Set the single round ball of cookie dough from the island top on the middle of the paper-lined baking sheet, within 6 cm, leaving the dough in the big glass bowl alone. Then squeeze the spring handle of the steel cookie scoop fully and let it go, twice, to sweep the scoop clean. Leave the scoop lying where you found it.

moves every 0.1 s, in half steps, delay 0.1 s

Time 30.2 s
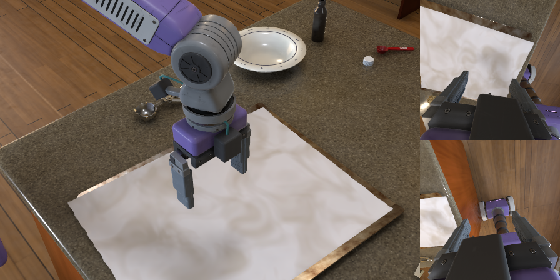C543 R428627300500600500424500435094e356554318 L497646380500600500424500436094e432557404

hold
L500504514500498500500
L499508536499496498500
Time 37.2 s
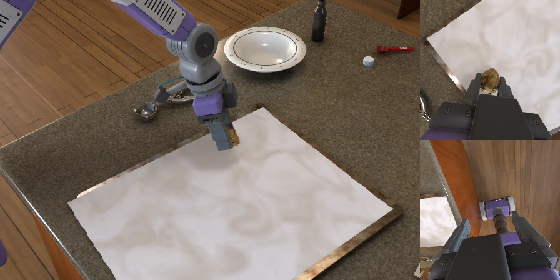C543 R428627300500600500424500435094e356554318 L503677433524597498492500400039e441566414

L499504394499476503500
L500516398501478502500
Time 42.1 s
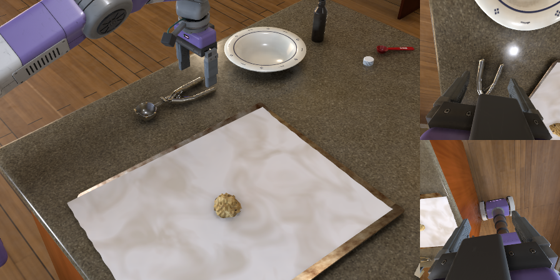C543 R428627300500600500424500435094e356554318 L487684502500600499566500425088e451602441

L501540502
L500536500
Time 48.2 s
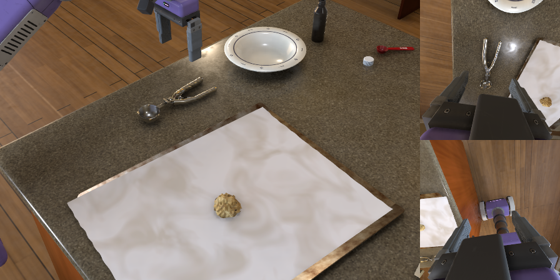C543 R428627300500600500424500435094e356554318 L479657493500600500566500425094e444577430

hold
hold
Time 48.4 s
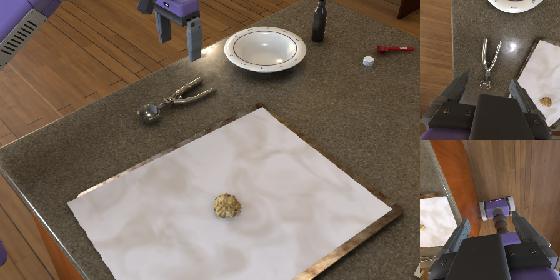C543 R428627300500600500424500435094e356554318 L479657493500600500566500425094e444577430

hold
hold
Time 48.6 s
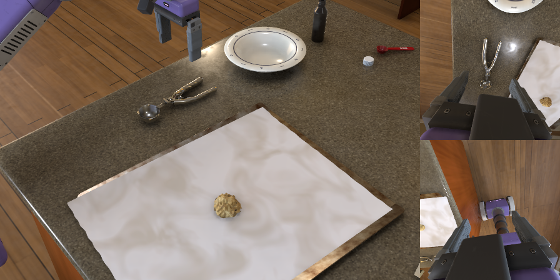C543 R428627300500600500424500435094e356554318 L479657493500600500566500425094e444577430

done
